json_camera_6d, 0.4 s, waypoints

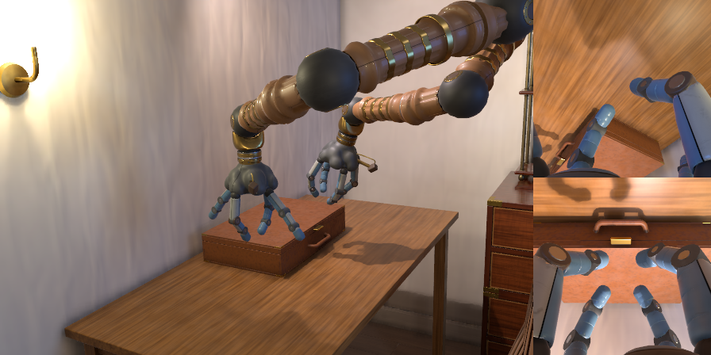R 190 50 1799, -26 87 42, -95 -14 -29, 53, tips 0 -37 179, 37 0 179, 0 36 179, -36 0 179. L -32 136 1448, 5 97 25, -65 22 -73, 35, tips 0 27 179, 146 0 157, 0 -27 179, -146 0 157. Base. Camera 1484, -5 -97 -25
{"right": {"position": [0.190, 0.050, 1.799], "rotation": [0.196, 0.477, -0.857, -0.947, -0.135, -0.292], "gripper": 0.053, "thumb": [0.000, -0.037, 0.179], "index": [0.037, 0.000, 0.179], "middle": [0.000, 0.036, 0.179], "ring": [-0.036, 0.000, 0.179]}, "left": {"position": [-0.032, 0.136, 1.448], "rotation": [0.762, 0.126, -0.635, -0.645, 0.222, -0.731], "gripper": 0.035, "thumb": [0.000, 0.027, 0.179], "index": [0.146, 0.000, 0.157], "middle": [0.000, -0.027, 0.179], "ring": [-0.146, 0.000, 0.157]}, "base": [0.000, 0.000, 0.000]}

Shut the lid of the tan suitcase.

{"right": {"position": [0.192, 0.043, 1.797], "rotation": [0.200, 0.465, -0.863, -0.950, -0.122, -0.286], "gripper": 0.054, "thumb": [0.000, -0.036, 0.179], "index": [0.036, 0.000, 0.178], "middle": [0.001, 0.036, 0.179], "ring": [-0.037, -0.001, 0.179]}, "left": {"position": [-0.032, 0.135, 1.448], "rotation": [0.763, 0.126, -0.634, -0.645, 0.222, -0.731], "gripper": 0.035, "thumb": [0.000, 0.028, 0.179], "index": [0.146, 0.000, 0.157], "middle": [0.000, -0.028, 0.179], "ring": [-0.146, 0.000, 0.157]}, "base": [0.000, 0.000, 0.000]}
